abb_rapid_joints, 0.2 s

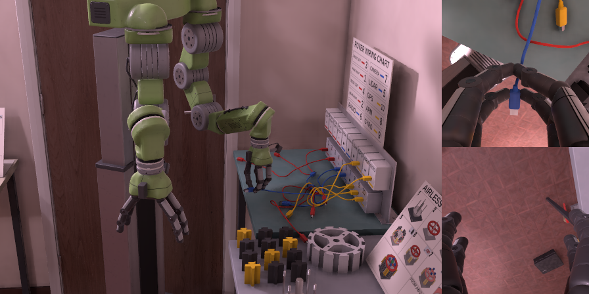R joints 63 4 81 32 110 160 43, 297 -618 265, 0 0 -100, 100 7 0, 126, tips 18 -74 147, 18 74 147, -18 74 147, -18 -74 147. L joints -32 -26 52 86 60 -147 -127, 359 19 103, 0 0 -100, 77 -63 0, 0, tips 18 2 147, 18 -6 148, -18 -13 147, -18 12 147. Torso joints 813. Base. Camera 847 -1629 918, -33 87 -37, 93 36 1
T_ROB_R: MoveAbsJ [62.8,4.1,80.7,32.1,109.8,159.6,42.9], vmax, fine, tool0;
T_ROB_R: g_MoveTo 126.1;
T_ROB_R: Set_thumb [18.4,-73.8,146.7];
T_ROB_R: Set_index [18.4,73.7,146.7];
T_ROB_R: Set_middle [-18.4,73.7,146.7];
T_ROB_R: Set_ring [-18.4,-73.7,146.7];
T_ROB_L: MoveAbsJ [-32.5,-25.8,52.0,86.1,59.6,-147.0,-127.3], vmax, fine, tool0;
T_ROB_L: g_MoveTo 0.0;
T_ROB_L: Set_thumb [18.4,2.3,146.7];
T_ROB_L: Set_index [18.4,-6.5,148.1];
T_ROB_L: Set_middle [-18.4,-12.6,147.0];
T_ROB_L: Set_ring [-18.4,12.4,147.1];
Set_torso [812.9];
Set_base [0.0,0.0,0.0];

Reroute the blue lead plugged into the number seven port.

T_ROB_L: MoveAbsJ [-33.2,-25.9,52.0,86.1,59.5,-146.8,-126.8], vmax, fine, tool0;
T_ROB_L: Set_thumb [18.8,-27.7,125.7];
T_ROB_L: Set_index [18.4,38.5,112.3];
T_ROB_L: Set_middle [-18.4,31.4,115.4];
T_ROB_L: Set_ring [-18.4,-32.1,115.4];
